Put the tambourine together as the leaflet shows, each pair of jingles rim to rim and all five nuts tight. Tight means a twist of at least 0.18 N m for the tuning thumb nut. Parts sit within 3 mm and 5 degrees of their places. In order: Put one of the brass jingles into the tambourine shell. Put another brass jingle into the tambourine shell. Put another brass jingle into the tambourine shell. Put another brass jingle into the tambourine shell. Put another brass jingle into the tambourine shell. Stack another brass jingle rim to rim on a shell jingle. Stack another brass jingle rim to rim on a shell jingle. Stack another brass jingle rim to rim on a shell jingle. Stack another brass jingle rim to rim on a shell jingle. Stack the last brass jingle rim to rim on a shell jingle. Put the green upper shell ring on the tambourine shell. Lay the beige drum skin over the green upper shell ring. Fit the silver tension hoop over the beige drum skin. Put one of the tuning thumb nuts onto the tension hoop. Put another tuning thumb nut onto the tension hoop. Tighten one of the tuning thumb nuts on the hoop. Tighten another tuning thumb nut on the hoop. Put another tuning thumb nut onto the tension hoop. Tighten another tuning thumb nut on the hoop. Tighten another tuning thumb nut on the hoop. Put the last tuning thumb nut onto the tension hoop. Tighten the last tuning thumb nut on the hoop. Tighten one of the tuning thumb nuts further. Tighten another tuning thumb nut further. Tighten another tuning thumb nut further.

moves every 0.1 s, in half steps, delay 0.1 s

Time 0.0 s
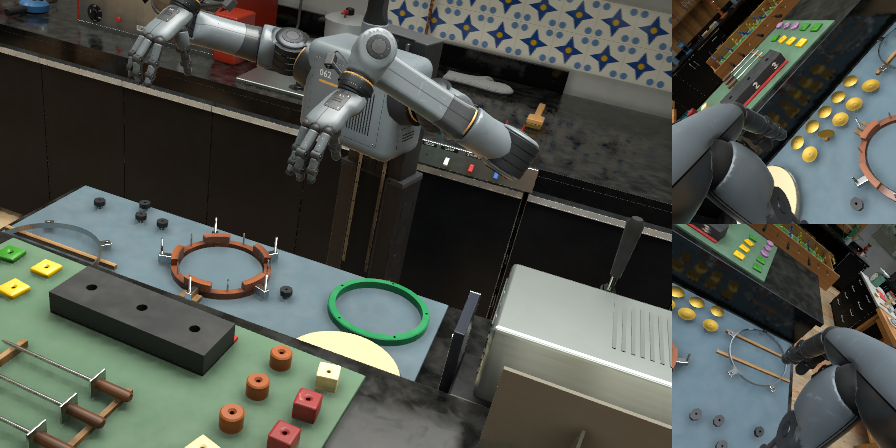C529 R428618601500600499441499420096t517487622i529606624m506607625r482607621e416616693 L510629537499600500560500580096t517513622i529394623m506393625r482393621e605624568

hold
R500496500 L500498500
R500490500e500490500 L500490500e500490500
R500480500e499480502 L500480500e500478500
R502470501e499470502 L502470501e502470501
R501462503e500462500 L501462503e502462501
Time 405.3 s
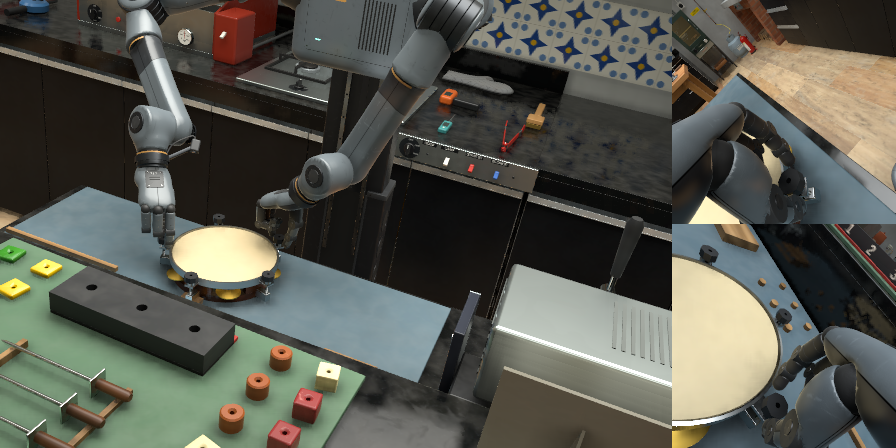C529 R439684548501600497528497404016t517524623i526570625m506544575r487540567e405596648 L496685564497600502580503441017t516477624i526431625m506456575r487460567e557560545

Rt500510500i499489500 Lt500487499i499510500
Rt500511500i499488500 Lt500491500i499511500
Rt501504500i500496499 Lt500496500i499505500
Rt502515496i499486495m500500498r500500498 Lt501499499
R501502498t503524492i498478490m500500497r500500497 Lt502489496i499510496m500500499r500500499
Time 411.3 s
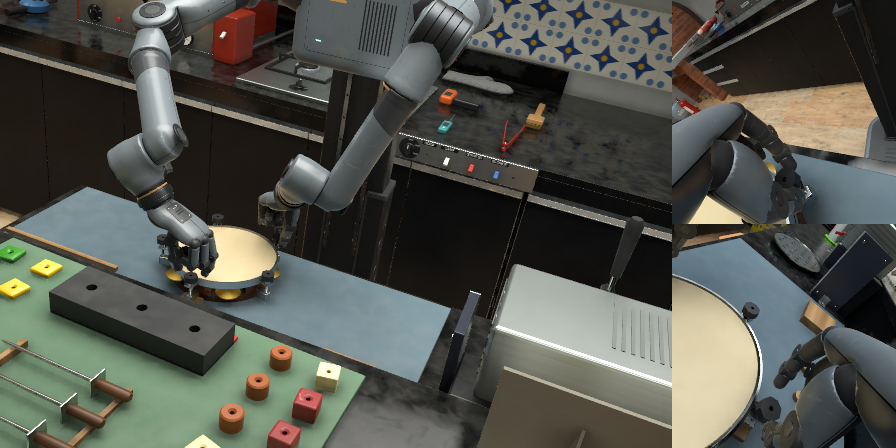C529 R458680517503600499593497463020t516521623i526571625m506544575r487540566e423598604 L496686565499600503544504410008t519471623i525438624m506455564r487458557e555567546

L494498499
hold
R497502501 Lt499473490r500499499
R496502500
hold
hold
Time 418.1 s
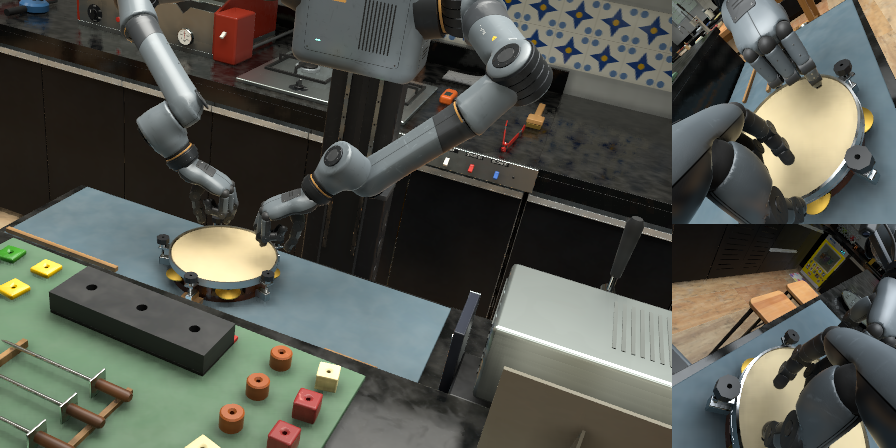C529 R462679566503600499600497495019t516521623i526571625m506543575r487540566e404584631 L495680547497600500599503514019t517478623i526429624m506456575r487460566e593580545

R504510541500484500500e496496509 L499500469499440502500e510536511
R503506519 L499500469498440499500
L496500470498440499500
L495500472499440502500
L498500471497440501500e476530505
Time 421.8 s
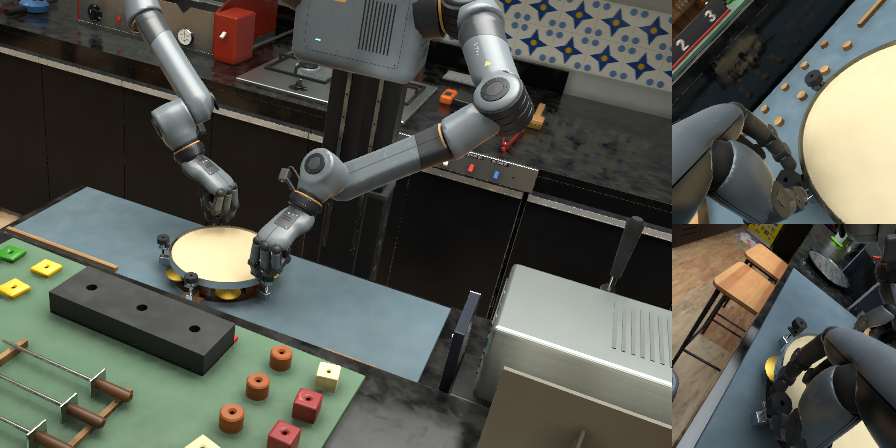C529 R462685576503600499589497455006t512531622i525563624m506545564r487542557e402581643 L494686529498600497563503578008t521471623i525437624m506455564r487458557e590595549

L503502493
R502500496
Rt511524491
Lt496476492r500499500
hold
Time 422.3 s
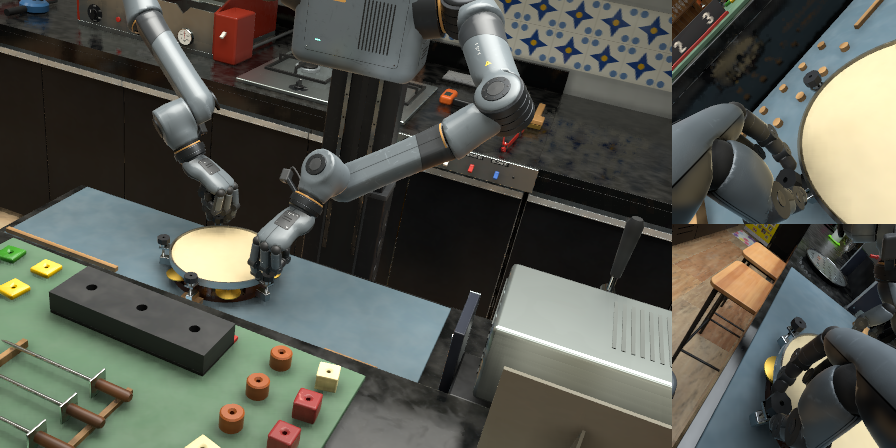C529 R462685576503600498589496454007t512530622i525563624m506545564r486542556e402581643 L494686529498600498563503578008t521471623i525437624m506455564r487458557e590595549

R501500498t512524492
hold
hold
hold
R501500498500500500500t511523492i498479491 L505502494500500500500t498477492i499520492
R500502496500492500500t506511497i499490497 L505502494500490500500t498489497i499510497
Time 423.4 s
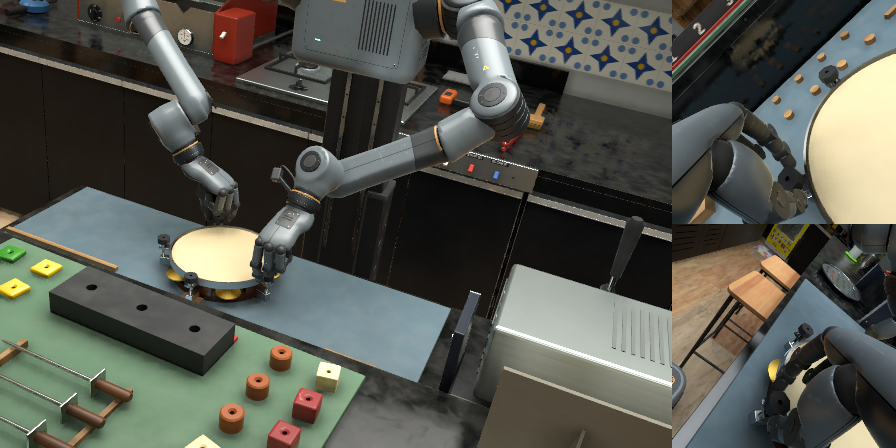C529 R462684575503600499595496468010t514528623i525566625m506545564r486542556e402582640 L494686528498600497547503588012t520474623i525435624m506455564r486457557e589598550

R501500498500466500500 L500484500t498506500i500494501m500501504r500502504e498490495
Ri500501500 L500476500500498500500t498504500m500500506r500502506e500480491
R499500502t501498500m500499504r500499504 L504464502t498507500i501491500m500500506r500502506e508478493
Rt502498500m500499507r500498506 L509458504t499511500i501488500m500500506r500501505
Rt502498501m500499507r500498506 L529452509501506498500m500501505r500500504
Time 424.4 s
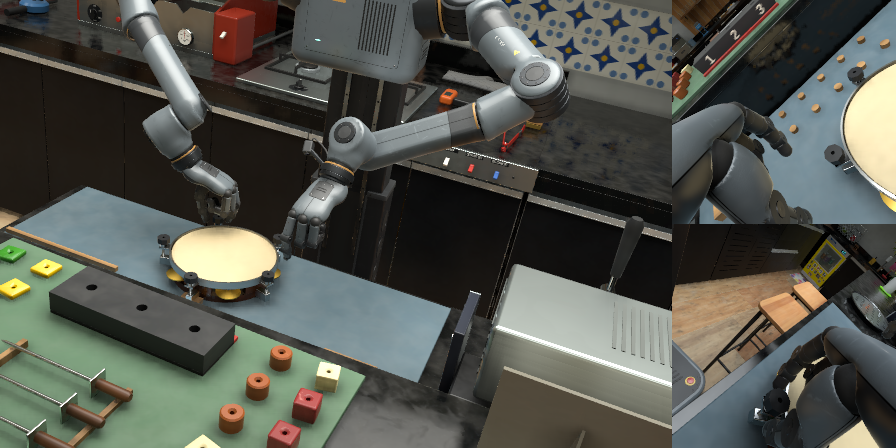C529 R462685575504600499599496490016t516523624i525568625m506544572r487540565e403584637 L511670530499600498551503586036t517490623i527418625m506456575r487460567e607585551

Rr500500501 L592482515503524499500
Ri500501500m500500502r500500502 L590482514503524499500
L586486513503522497500
L580488512503520497500
L566488510503514499500
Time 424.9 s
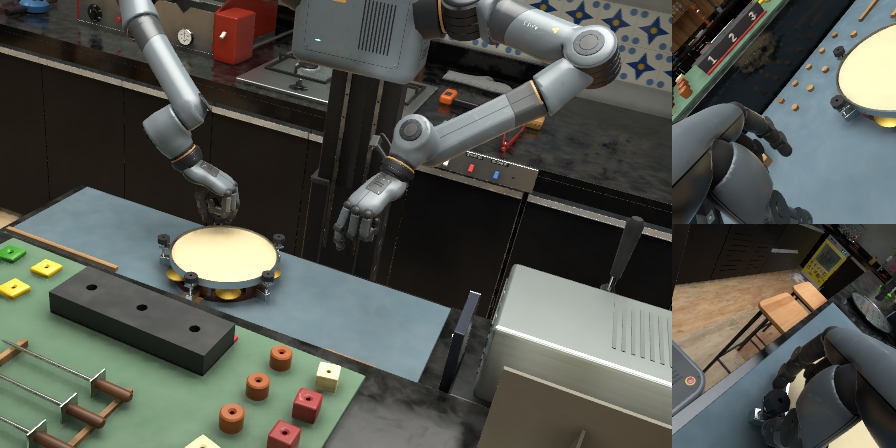C529 R462685575504600499599496490016t516523624i526569625m506544574r487540566e403584637 L536665534500600499569501572036t517490623i527418625m506456575r487460567e630570564

Rt500504500i499495500 L548492506500510500500
R500500500t500509500i499490500 L523496504
Rt501505500i500497499 L506500501
Rt501507498i499492497m500500499r500500499 L500500500503500499500
Rt502516495i499483493m500500497r500500497
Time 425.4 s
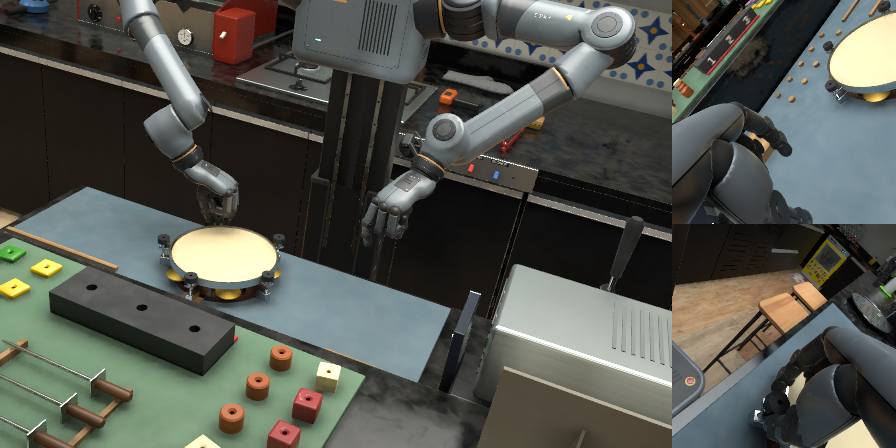C529 R462685575504600499599496490010t517528624i525565625m506544575r487540566e403584637 L547663536500600500575500566036t517490623i527418625m506456575r487460567e637564573

Rt503525491i498474489
R500498500500502500500i498474489m500500497r500500497 L500500500
R498498499500516500500t503525491i498473489m500500497r500500497
R498500499500530500500i498474489m500500497r500500497
R498500499500538500500m500500497r500500497
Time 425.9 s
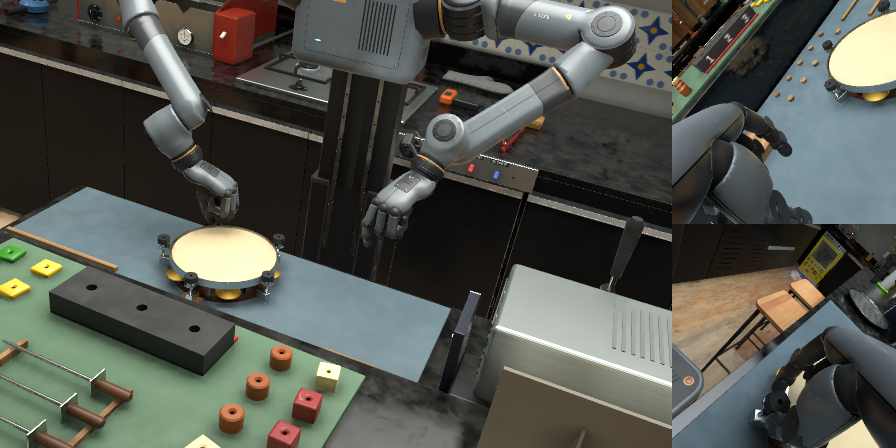C529 R462685575503600499599496485007t516530623i525564625m506544570r487540562e403584638 L547663536500600500575500566036t517490623i527418625m506456575r487460567e637564573

R498500499500540500500
R496500498499538502500t507524491m500500497r500501497
R497500497499538502500
R499500497500538500500t510524491m500500497
R499498497498536499500t511524491m500501498r500501499
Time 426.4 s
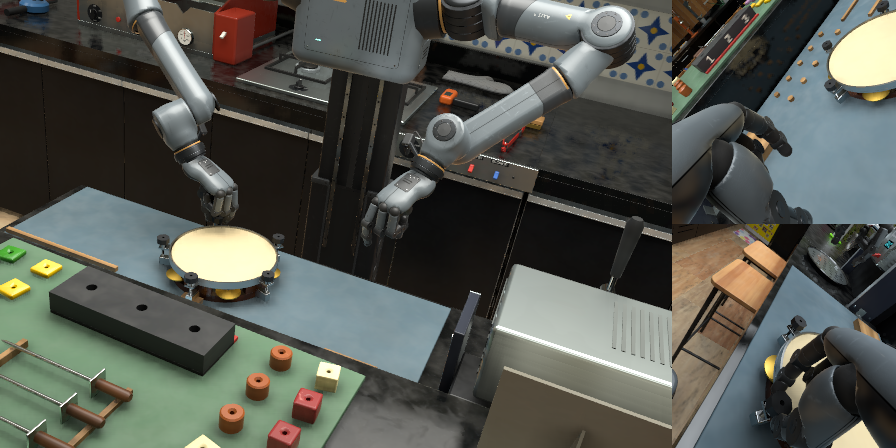C529 R462685576502600499587497451006t511531622i525562624m506544566r487541558e402581644 L547663536500600500575500566036t517490623i527418625m506456575r487460567e637564573

R497498497498524499500
R497498497t513525491m500501499r500501499
hold
hold
hold
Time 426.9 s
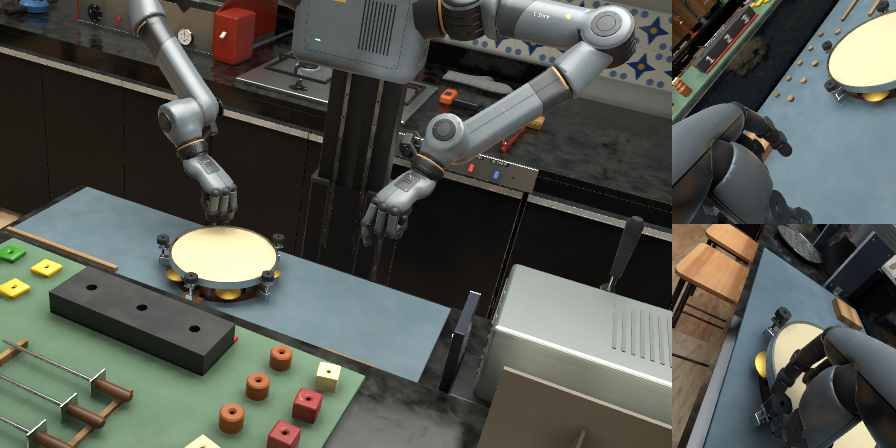C529 R462685576503600498578496437006t510530622i525561624m506545564r486542557e402585650 L547663536500600500575500566036t517490623i527418625m506456575r487460567e637564573

R500500500500500500500t514526491
hold
hold
hold
R500500500500500500500t515526490
hold
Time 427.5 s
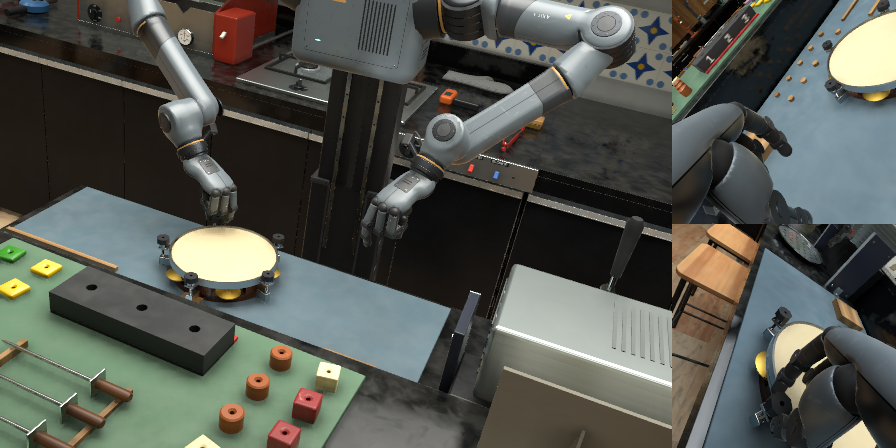C529 R462685576503600498578496437007t511530623i525561624m506545564r486542557e402585650 L547663536500600500575500566036t517490623i527418625m506456575r487460567e637564573

hold
R500500500
Rt512525492i498477490
R500500500500496500500t507512497i499489496
R499500497500486500500t501500500i500499500
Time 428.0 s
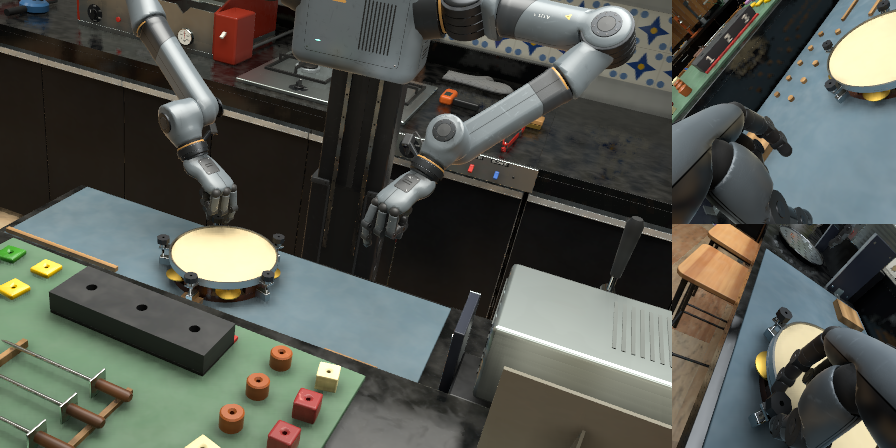C529 R462685576503600498578496438007t512530623i525562624m506545564r486542557e402584650 L547663536500600500575500566036t517490623i527418625m506456575r487460567e637564573

R497500497500478500500t500499500i500501500
R497498497502472501500t500499500i500501500
R497496497502476501500t500499500i500501500
R499492497500484500500t500497500i500502500
R499486502500490500500t503492500i501507500m500499505r500499504
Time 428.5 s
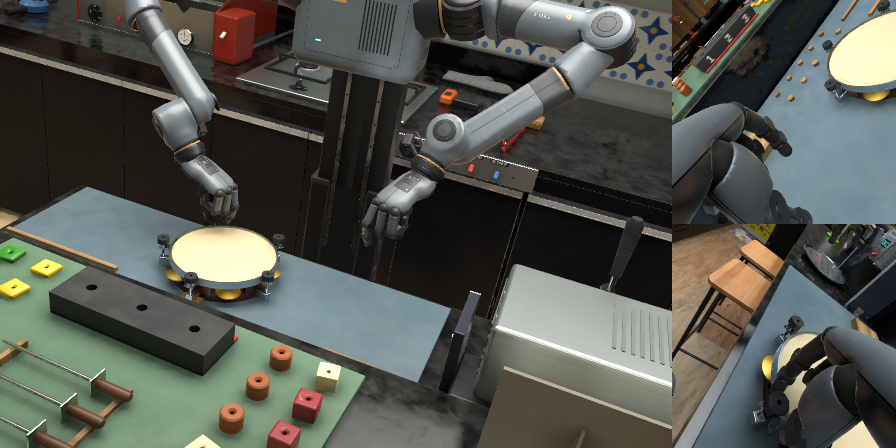C529 R462684575503600499590497456011t511527623i525565625m506545564r486542557e402579641 L547663536500600500575500566036t517490623i527418625m506456575r487460567e637564573

R499478502t504497501i501505500m500498507r500499505
R499470502t503496501i500505500m500499507r500499505
R498462499t502493500i501508500m500500505r500499505
R478456495t502488500i501512500m500500504r500499505
R450452489i501509500m500500503
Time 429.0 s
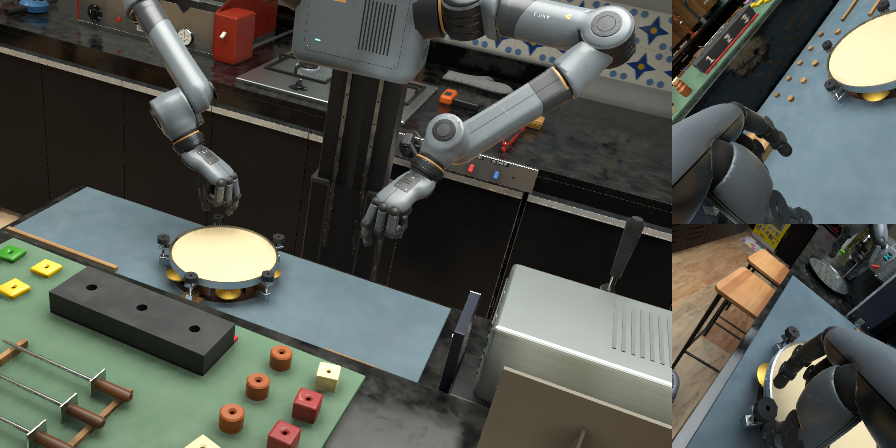C529 R461678575503600498591497458021t515520624i526573625m506543572r487541563e401575642 L547663536500600500575500566036t517490623i527418625m506456575r487460567e637564573

R421462484502500501500
R403478481r500500501
R397488480502500501500
R395490479501500503500e501492498
R398490478
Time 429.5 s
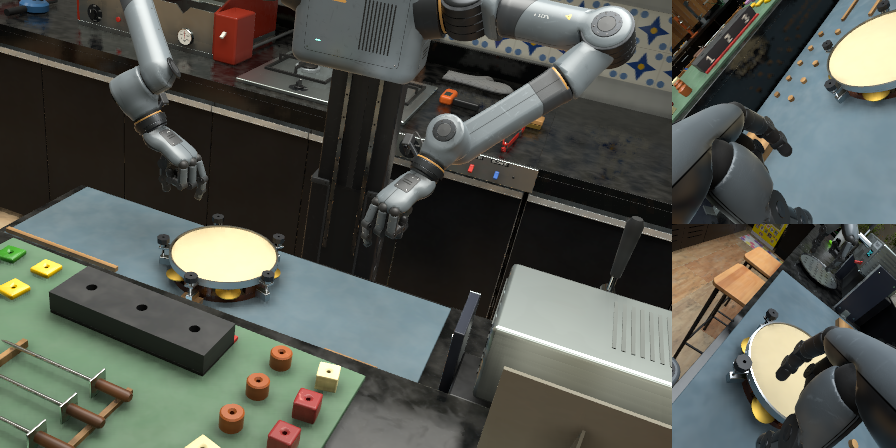C529 R437669570502600499591498458036t517510624i527582625m506543574r487540567e401568647 L547663536500600500575500566036t517490623i527418625m506456575r487460567e637564573

R400492479501500503500
R413494483
R431494487
R455496493501500503500
hold
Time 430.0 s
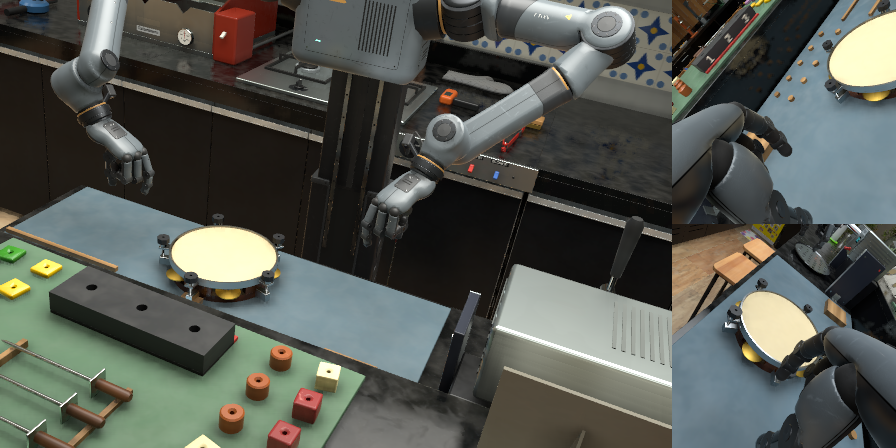C529 R415667566501600499591499458036t517510624i527582625m506543574r487540567e401570645 L547663536500600500575500566036t517490623i527418625m506456575r487460567e637564573

R498500499
hold
hold
hold
hold
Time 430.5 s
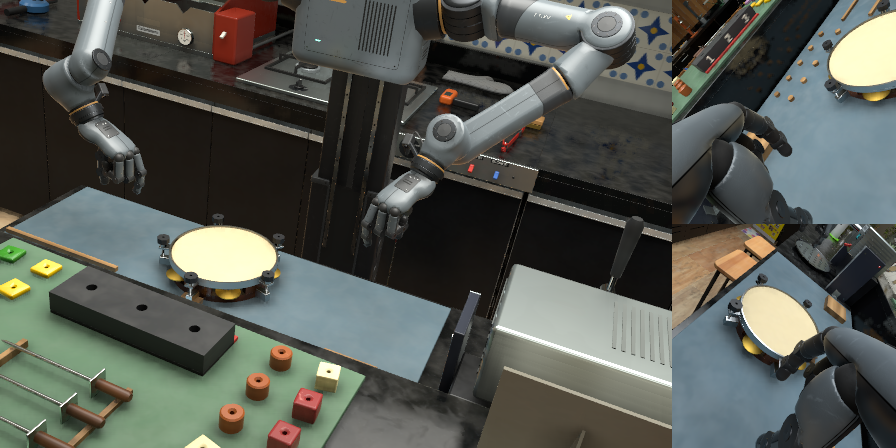C529 R413667565500600500591500458036t517510624i527582625m506543574r487540567e401570645 L547663536500600500575500566036t517490623i527418625m506456575r487460567e637564573

hold
hold
hold
hold
hold
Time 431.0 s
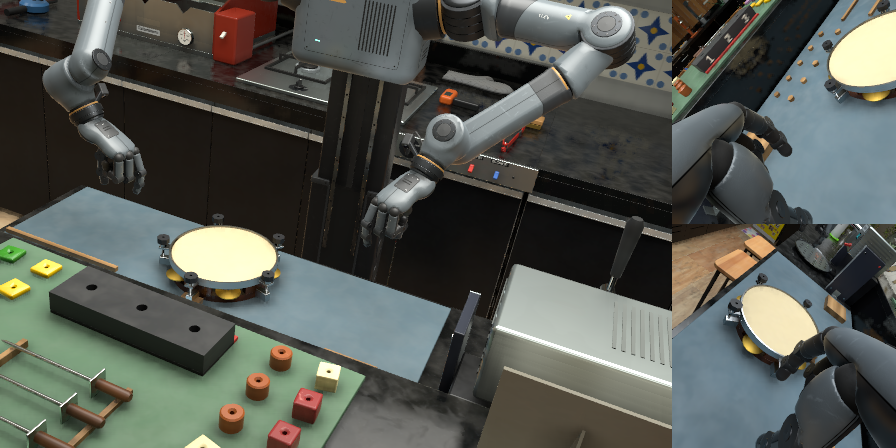C529 R413667565500600500591500458036t517510624i527582625m506543574r487540567e401570645 L547663536500600500575500566036t517490623i527418625m506456575r487460567e637564573

hold
hold
hold
hold
hold
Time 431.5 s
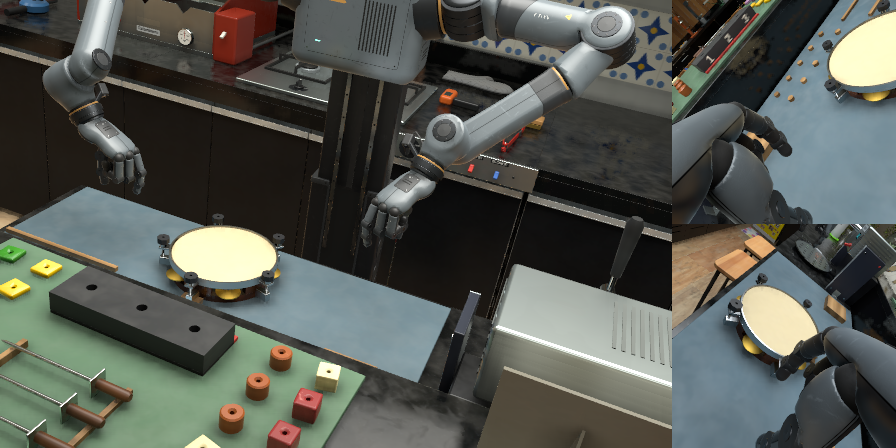C529 R413667565500600500591500458036t517510624i527582625m506543574r487540567e401570645 L547663536500600500575500566036t517490623i527418625m506456575r487460567e637564573

done
